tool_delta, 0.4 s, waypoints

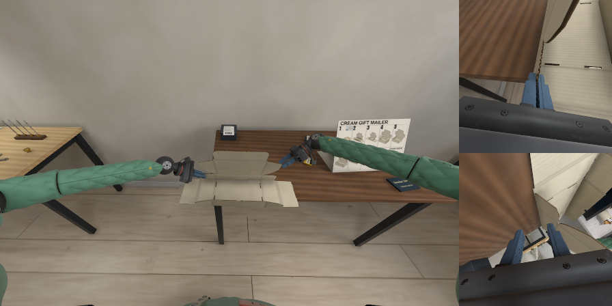R 290 602 586, -79 58 -21, -1 -34 -94, 40. L -140 645 538, 79 58 19, -1 32 -95, 2. Base. Head 0 41. Camera 697, 0 67 75, 100 0 0

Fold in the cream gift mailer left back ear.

R500500500 L498487502482500477498 B500500500
